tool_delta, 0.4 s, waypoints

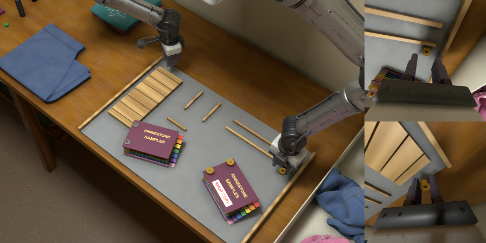R -40 1302 1206, 0 100 0, -34 0 94, 22. L 311 1304 774, -1 100 0, 76 1 -65, 34. Base. Camera 2185, 0 81 58, 100 0 0

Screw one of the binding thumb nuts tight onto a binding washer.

R599386469500500498479 L500501500 B500500500
